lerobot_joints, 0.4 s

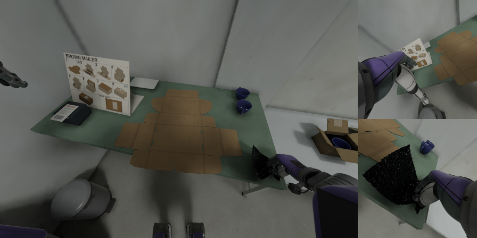R joints -37 54 24 126 27 -41 39, 287 -393 843, 1 0 -100, 99 -14 1, 0, tips 20 46 121, 24 61 126, 4 56 125, -12 52 122. L joints 12 77 59 136 94 -106 37, 298 346 1223, 0 0 -100, -100 0 0, 96, tips 15 12 123, 21 -106 124, 4 -106 125, -13 -107 122. Torso joints 484. Base. Head 0 51. Camera 135 0 1370, 63 0 -77, 0 -100 0
{"right_j1.pos": -37.5, "right_j2.pos": 53.8, "right_j3.pos": 23.5, "right_j4.pos": 126.1, "right_j5.pos": 27.0, "right_j6.pos": -41.2, "right_j7.pos": 38.9, "right_grip.pos": 0, "right_thumb_x.pos": 20.0, "right_thumb_y.pos": 45.9, "right_thumb_z.pos": 121.0, "right_index_x.pos": 24.0, "right_index_y.pos": 61.1, "right_index_z.pos": 126.2, "right_middle_x.pos": 4.0, "right_middle_y.pos": 56.3, "right_middle_z.pos": 124.6, "right_ring_x.pos": -12.4, "right_ring_y.pos": 51.6, "right_ring_z.pos": 121.8, "left_j1.pos": 11.9, "left_j2.pos": 77.3, "left_j3.pos": 59.1, "left_j4.pos": 136.4, "left_j5.pos": 94.0, "left_j6.pos": -106.5, "left_j7.pos": 36.8, "left_grip.pos": 100, "left_thumb_x.pos": 15.0, "left_thumb_y.pos": 12.0, "left_thumb_z.pos": 123.1, "left_index_x.pos": 21.1, "left_index_y.pos": -105.6, "left_index_z.pos": 124.2, "left_middle_x.pos": 3.9, "left_middle_y.pos": -106.2, "left_middle_z.pos": 125.3, "left_ring_x.pos": -12.6, "left_ring_y.pos": -106.9, "left_ring_z.pos": 121.5, "t1.pos": 484.2, "forward.pos": 0.0, "left.pos": 0.0, "turn_left.pos": 0.0, "pan.pos": 0.0, "tilt.pos": 50.7}

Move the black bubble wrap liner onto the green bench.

{"right_j1.pos": -41.9, "right_j2.pos": 54.7, "right_j3.pos": 24.8, "right_j4.pos": 125.5, "right_j5.pos": 28.9, "right_j6.pos": -35.9, "right_j7.pos": 35.1, "right_grip.pos": 0, "right_thumb_x.pos": 19.2, "right_thumb_y.pos": 64.9, "right_thumb_z.pos": 111.0, "right_index_x.pos": 20.0, "right_index_y.pos": 41.1, "right_index_z.pos": 118.2, "right_middle_x.pos": 4.0, "right_middle_y.pos": 50.1, "right_middle_z.pos": 121.6, "right_ring_x.pos": -12.4, "right_ring_y.pos": 55.6, "right_ring_z.pos": 121.8, "left_j1.pos": 11.9, "left_j2.pos": 77.4, "left_j3.pos": 59.1, "left_j4.pos": 136.4, "left_j5.pos": 94.0, "left_j6.pos": -106.4, "left_j7.pos": 36.9, "left_grip.pos": 100, "left_thumb_x.pos": 15.0, "left_thumb_y.pos": 12.0, "left_thumb_z.pos": 123.1, "left_index_x.pos": 21.1, "left_index_y.pos": -105.6, "left_index_z.pos": 124.2, "left_middle_x.pos": 3.9, "left_middle_y.pos": -106.2, "left_middle_z.pos": 125.3, "left_ring_x.pos": -12.6, "left_ring_y.pos": -106.9, "left_ring_z.pos": 121.5, "t1.pos": 484.2, "forward.pos": 0.0, "left.pos": 0.0, "turn_left.pos": 0.0, "pan.pos": 0.0, "tilt.pos": 50.7}
